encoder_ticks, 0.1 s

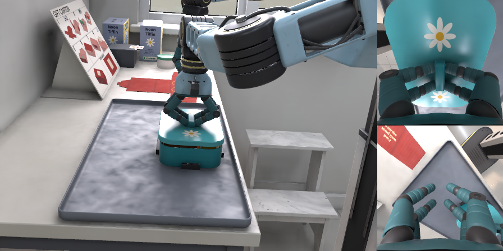R joints 62 74 -72 126 78 -87 -84, 379 -274 125, 0 0 -100, -70 71 0, 19, tips 18 -16 130, 19 19 131, -19 15 131, -19 -16 131. L joints 67 14 -89 97 -113 88 81, 386 -26 62, 0 0 -100, 100 -3 0, 10, tips 19 13 108, 19 -14 108, -19 -13 108, -19 13 108. Torso joints 780. Base. Camera 447 908 422, -6 -93 -36, -100 4 6
2754,2888,1225,3481,2939,1062,1097,19,18,-16,130,19,19,131,-19,15,131,-19,-16,131,2809,2207,1039,3150,765,3051,2975,10,19,13,108,19,-14,108,-19,-13,108,-19,13,108,780,0,0,2048

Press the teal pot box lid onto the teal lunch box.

2754,2888,1225,3481,2939,1062,1097,19,18,-16,130,19,19,131,-19,15,131,-19,-16,131,2809,2205,1036,3149,765,3054,2977,0,19,6,103,19,-2,101,-19,-2,101,-19,2,99,780,0,0,2048
